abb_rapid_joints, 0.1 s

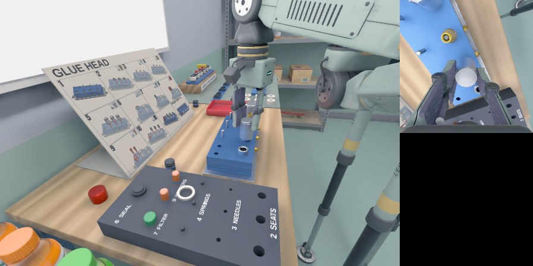R joints -104 104 57 134 -123 -102 79, 465 152 69, 1 0 -100, -89 45 -1, 32. Torso joints 587. Base. Camera 434 593 277, 30 -82 -48, -95 -31 -6
MoveAbsJ [-104.3,104.2,57.3,134.1,-123.2,-101.6,79.2], vmax, fine, tool0;
g_MoveTo 31.9;
Set_torso [587.4];
Set_base [0.0,0.0,0.0];

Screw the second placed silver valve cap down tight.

MoveAbsJ [-103.9,104.2,57.2,133.8,-123.7,-102.2,107.9], vmax, fine, tool0;
g_MoveTo 23.0;
Set_base [0.0,0.1,0.0];
